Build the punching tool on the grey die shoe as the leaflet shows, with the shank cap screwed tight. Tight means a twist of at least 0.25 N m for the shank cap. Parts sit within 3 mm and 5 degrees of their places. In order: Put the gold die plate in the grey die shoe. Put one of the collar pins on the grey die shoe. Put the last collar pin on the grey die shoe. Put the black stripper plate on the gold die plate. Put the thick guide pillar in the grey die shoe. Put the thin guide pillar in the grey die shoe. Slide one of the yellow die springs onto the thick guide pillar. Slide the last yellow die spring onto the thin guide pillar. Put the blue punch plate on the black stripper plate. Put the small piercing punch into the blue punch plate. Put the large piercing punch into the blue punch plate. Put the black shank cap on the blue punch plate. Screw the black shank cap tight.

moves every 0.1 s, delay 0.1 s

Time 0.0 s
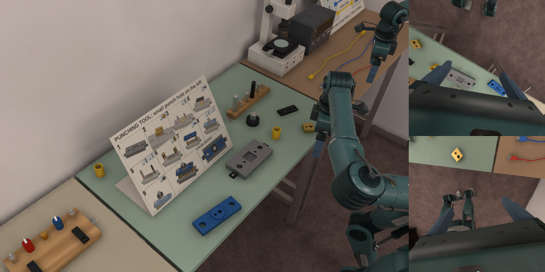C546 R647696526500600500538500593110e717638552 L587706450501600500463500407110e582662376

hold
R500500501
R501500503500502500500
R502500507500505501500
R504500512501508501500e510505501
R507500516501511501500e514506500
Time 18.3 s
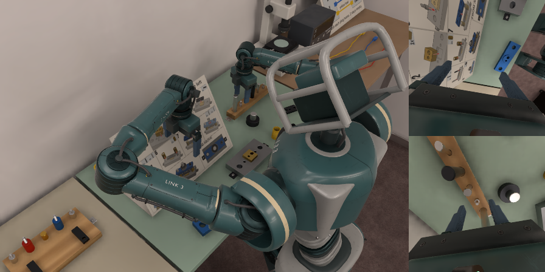C546 R539750555500600500555500417053e608699525 L484712452500600500575500434110e454659383

hold
hold
R500501500
hold
hold
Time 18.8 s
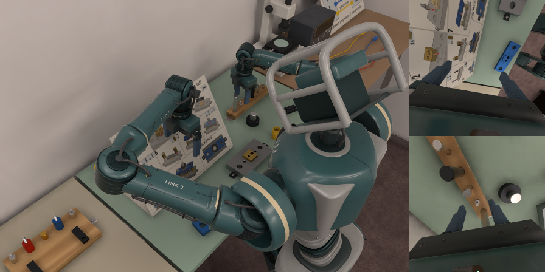C546 R539751555500600500555500417053e608699525 L484712452500600500575500434110e454659383

hold
R499508499501500500478
R499516498
R499518499
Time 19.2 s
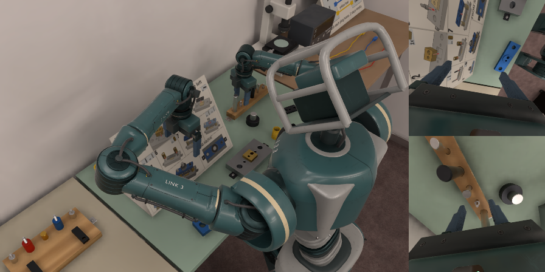C546 R539754555500600500555500417048e608700525 L484712452500600500575500434110e454659383

R500514500
R500509500
R500504500
hold
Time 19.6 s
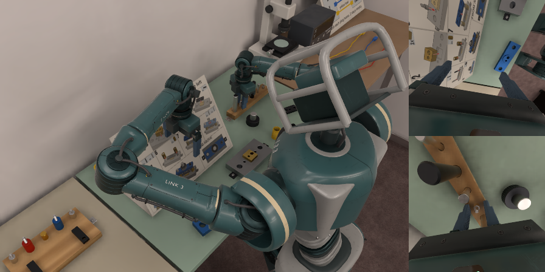C546 R539759555500600500555500417031e607702524 L484712452500600500575500434110e454659383

R500501500
hold
hold
hold
R500500500500500500469
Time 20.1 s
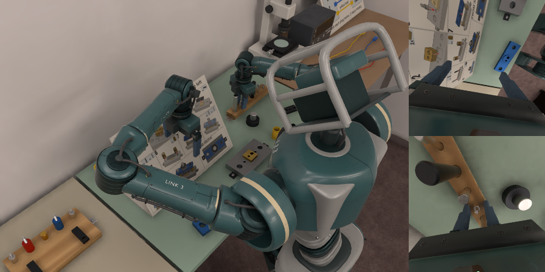C546 R539759555500600501555500417031e607702524 L484712452500600500575500434110e454659383

hold
hold
hold
hold
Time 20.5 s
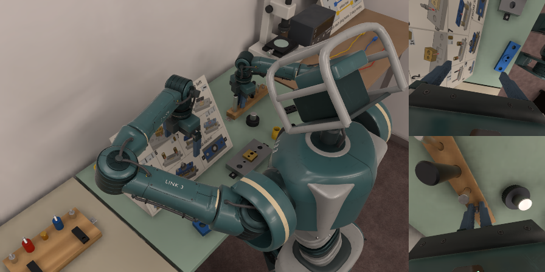C546 R539759555500600501555500417012e607702524 L484712452500600500575500434110e454659383

hold
R500496500
R500488500
R502479498
R506471494500498500500
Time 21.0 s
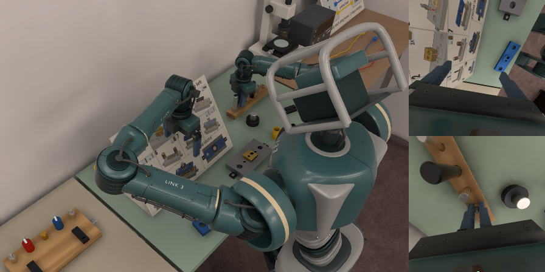C546 R539757555500600501555500417012e608702524 L484713452500600500575500434110e454659383

R514474484499497500500
R524484471499496500500
R526492459500495500500
R517497450499495500500
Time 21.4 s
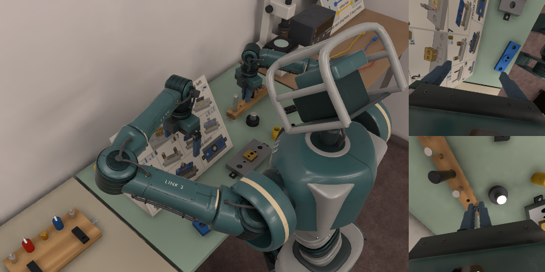C546 R545747548500600501559501419012e617698525 L484713452500600500575500434110e454659383

R505500446499496499500
R497501445499496499500
R492501445499495500500
R489501445499495500500
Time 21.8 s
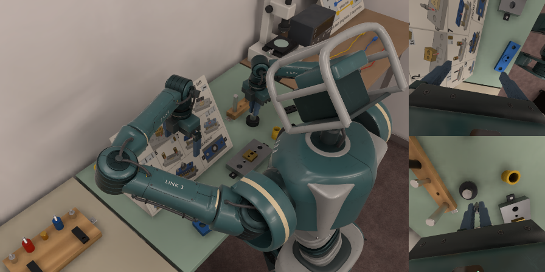C546 R549746525500600501564501423012e624699524 L484713452500600500575500434110e454659383

R488501446499495500500
R487501446499495500500
R486501447500496500500
R486503448500496499500
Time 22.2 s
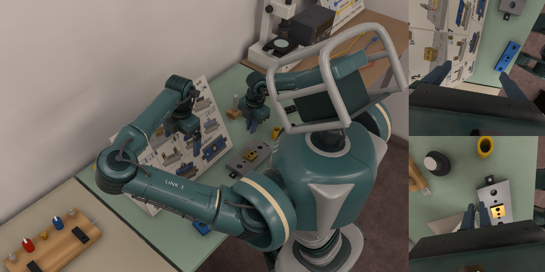C546 R544746501500600500570501428012e615703524 L484712452500600500575500434110e454659383

R487506452499496500500
R490511461499496500500
R494513474500497500500
R498514489
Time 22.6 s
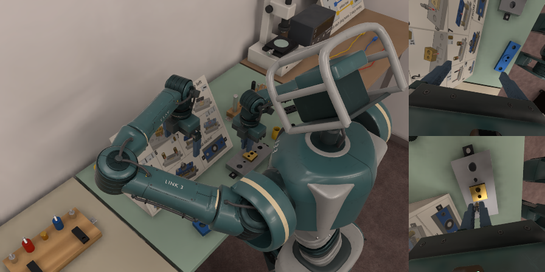C546 R539749481500600500574500433012e601708522 L484712452500600500575500434110e454659383

R500511497
R500506500
R499503501
hold
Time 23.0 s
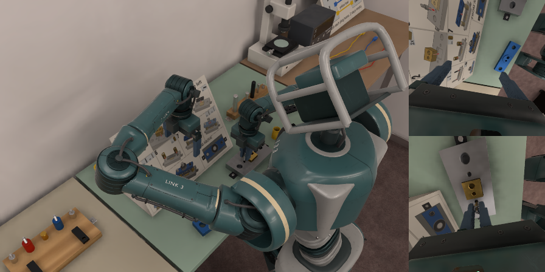C546 R538754478500600501575500434012e599710520 L484712452500600500575500434110e454659383

hold
hold
R501502500
R501504500
R500505500
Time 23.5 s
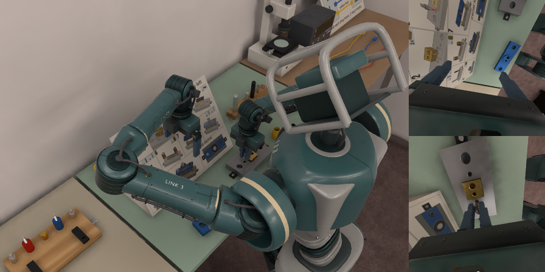C546 R538755478500600501575500434012e599711520 L484712452500600500575500434110e454659383

R500504500
R500503500
R500503500
R500506500
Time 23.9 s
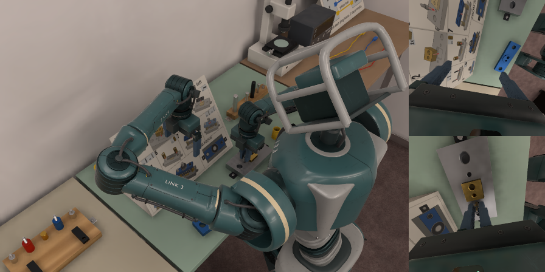C546 R538756478500600501575500434012e600711520 L484712452500600500575500434110e454659383

R500508500
R500508500
R500506500
R500503500
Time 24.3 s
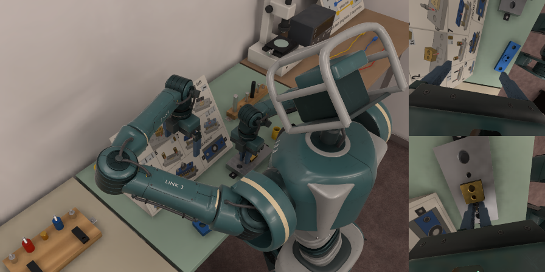C546 R538759478500600501575500434012e600713520 L484712452500600500575500434110e454659383

hold
hold
R500503500500500500519
hold
hold
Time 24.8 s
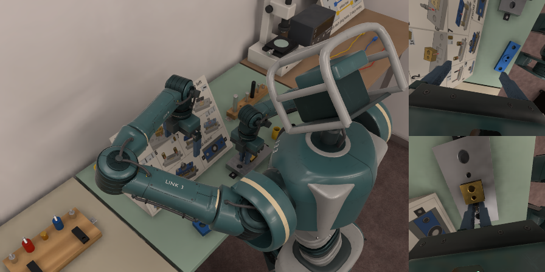C546 R538760478500600501575500434012e600713520 L484712452500600500575500434110e454659383

hold
hold
hold
R500495501
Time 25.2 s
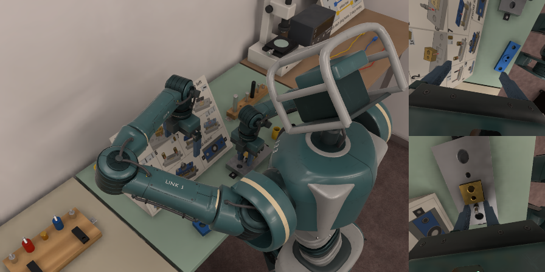C546 R538760478500600501575500434030e600713520 L484712452500600500575500434110e454659383

R499484501
R502474508
R509469520
R515474533
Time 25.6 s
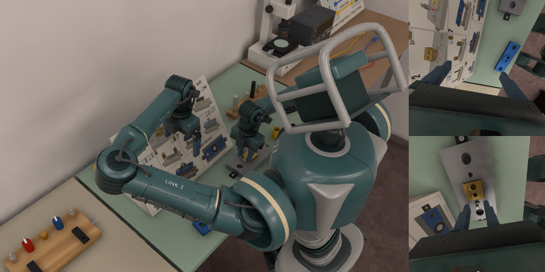C546 R539754480500600501575501434031e600710521 L484713452500600500575500434110e454659383

R519484543
R521492548
R522497549
R522499550
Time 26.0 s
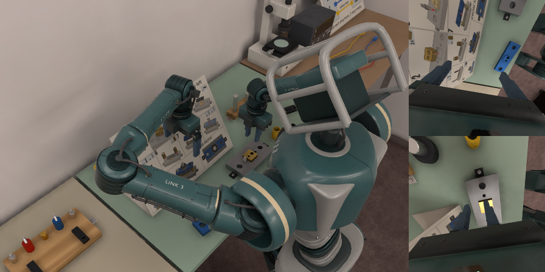C546 R546746497500600501575500434031e615702524 L484712452500600500575500434110e454659383

R522500549
R522500548
R523501549
R521501549
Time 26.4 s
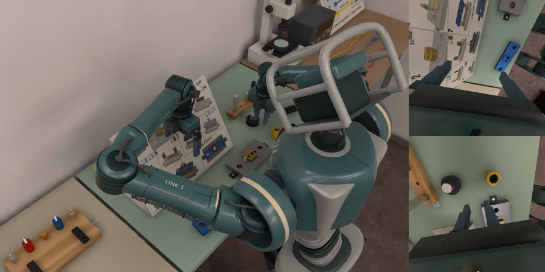C546 R556745519500600500575500434031e631698522 L484712452500600500575500434110e454659383

R520500549
R520500550
R518500550
R516500550
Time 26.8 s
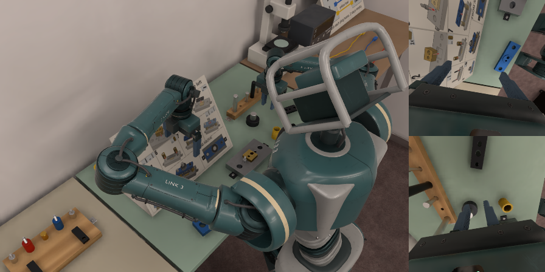C546 R565745541500600500575500434031e637695521 L484712452500600500575500434110e454659383

R513500551
R507500551e483497506
R499500551
R493503551501499500500
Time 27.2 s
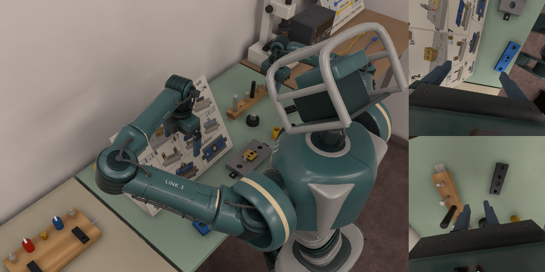C546 R570745563500600500575500434031e633694522 L484712452500600500575500434110e454659383

R487508546
R486514537
R491523520
R496528508
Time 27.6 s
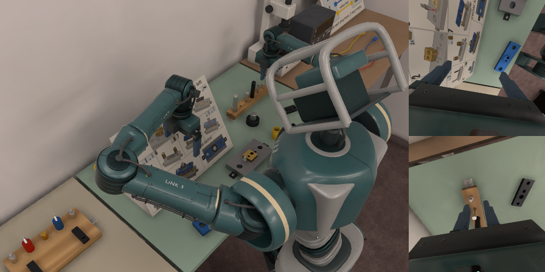C546 R566748583499600499575500434031e615695525 L484713452500600500575500434110e454659383

R499523502
R499515500
R499508500
hold
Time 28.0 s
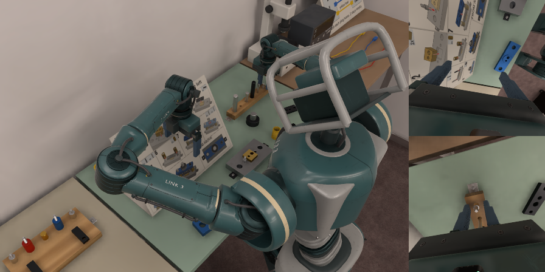C546 R565758585500600500575500434031e611698525 L484712452500600500575500434110e454659383

R500501500
hold
hold
R500500500500500500469
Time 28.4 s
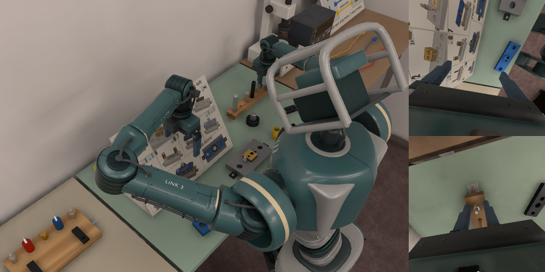C546 R565759585500600500575500434031e611699525 L484712452500600500575500434110e454659383

hold
R499500500
hold
hold
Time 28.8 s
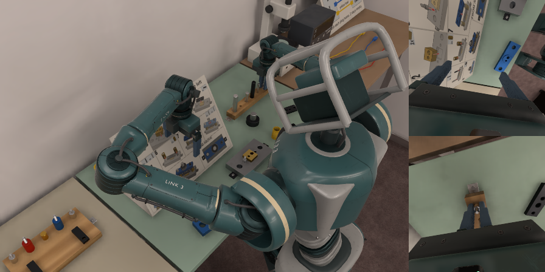C546 R565759585500600500575500434012e610699525 L484712452500600500575500434110e454659383

hold
hold
R500494500
R500486500
R502478497
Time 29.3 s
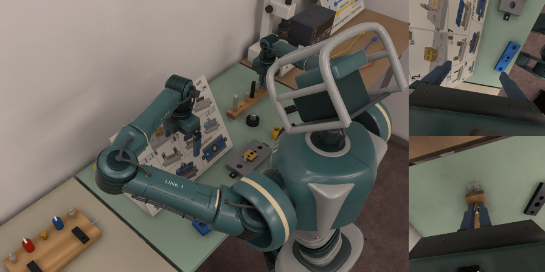C546 R565757585500600500575500434012e611698525 L484713452500600500575500434110e454659383

R504473492
R511477479
R518484465
R517492455
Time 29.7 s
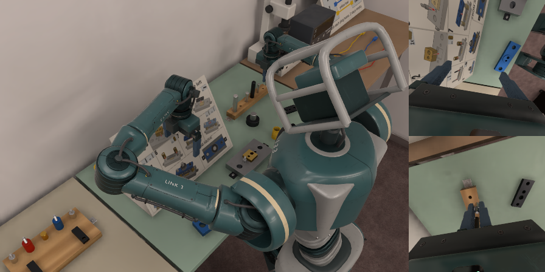C546 R568747578500600501575501434012e619695525 L484713452500600500575500434110e454659383

R509497449
R500500448
R493501448
R489501449
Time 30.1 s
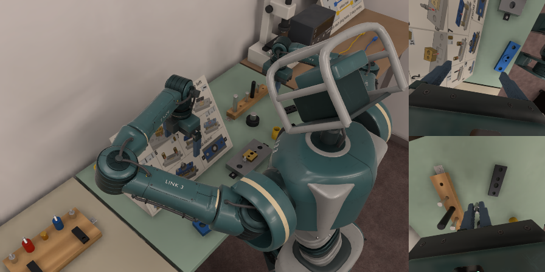C546 R571746556500600501575501434012e637694521 L484712452500600500575500434110e454659383

R486501450
R484501450
R482500450
R481500450499501500500
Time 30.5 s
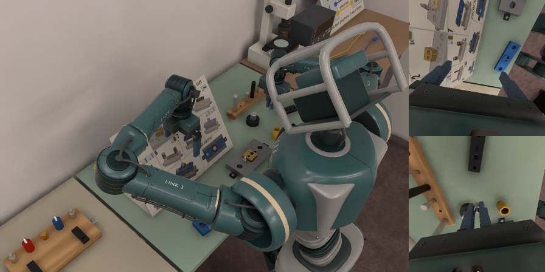C546 R566746534500600501575501434012e640694520 L484712452500600500575500434110e454659383

R481501450
R481501452499500500500
R480501451e475508506
R481502451e472507506
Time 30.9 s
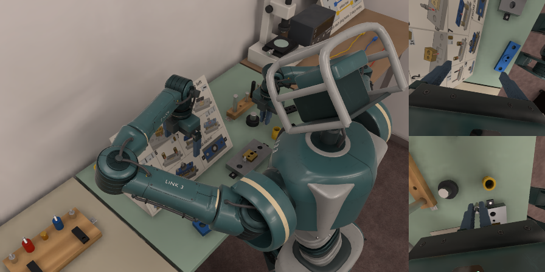C546 R557746513500600501575500434012e633698522 L484712452500600500575500434110e454659383

R482504453e468511504
R485508461
R488512469
R493513481
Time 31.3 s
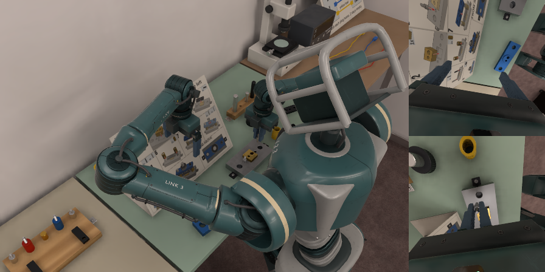C546 R550749494500600501575500434012e620702523 L484713452500600500575500434110e454659383

R498513493
R500509499
R500505500
hold
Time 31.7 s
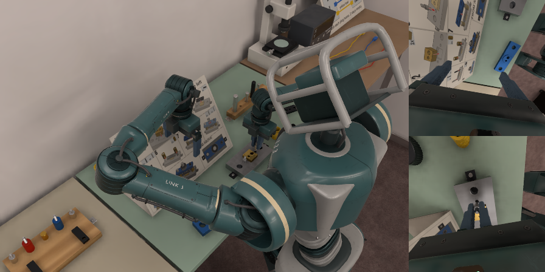C546 R549754491500600500575500434012e617706523 L484712452500600500575500434110e454659383

R500501500
hold
hold
R500502500
R500504500
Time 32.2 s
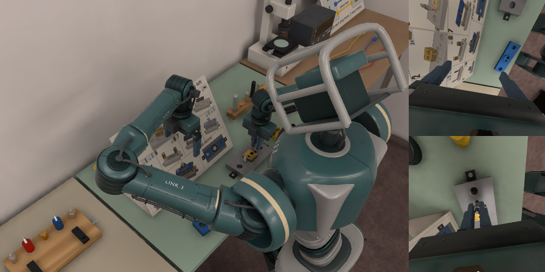C546 R549754491500600500575500434012e617706523 L484712452500600500575500434110e454659383

R500504500
R500503500
R500503500
R500503500
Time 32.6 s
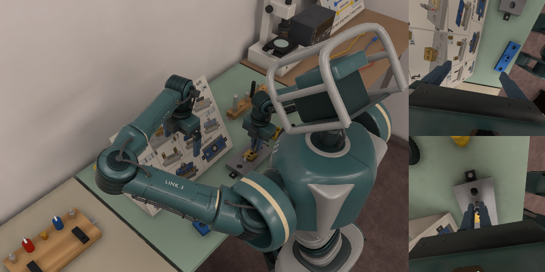C546 R549756491500600500575500434012e617707522 L484712452500600500575500434110e454659383

R500506500
R500508500
R500508500
R500506500
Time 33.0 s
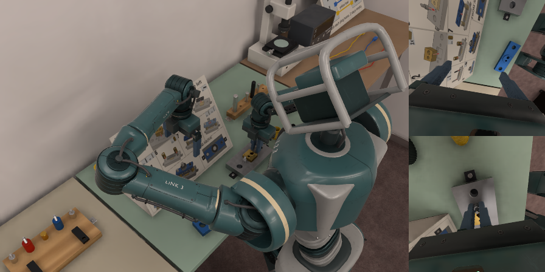C546 R549758491500600500575500434012e617708522 L484712452500600500575500434110e454659383

R500503500
hold
hold
R500502500500500500538
hold
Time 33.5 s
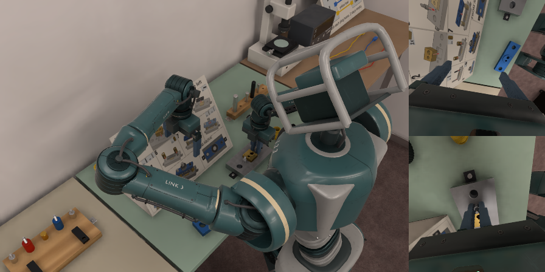C546 R549759491500600500575500434012e617708522 L484712452500600500575500434110e454659383

hold
hold
hold
hold
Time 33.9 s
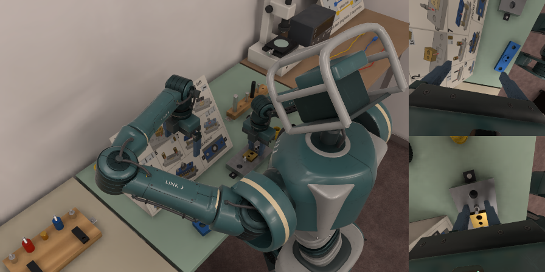C546 R549760491500600500575500434038e617709522 L484712452500600500575500434110e454659383

hold
hold
R500494500
R500483500
